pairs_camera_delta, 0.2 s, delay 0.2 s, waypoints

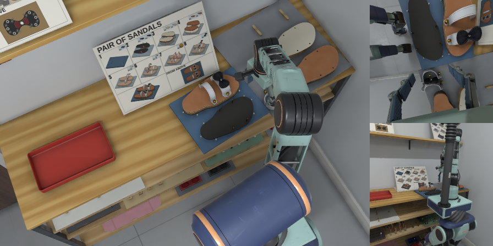R 264 -113 1449, 9 36 93, -55 -76 35, 102. Base. Camera 1428, -5 -39 -92

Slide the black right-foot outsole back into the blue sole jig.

position x=-57 y=+31 z=-14 rotation rx=-1.3 ry=-1.9 rz=+1.1 | base forward=+0 left=+0 turn_left=+0.0
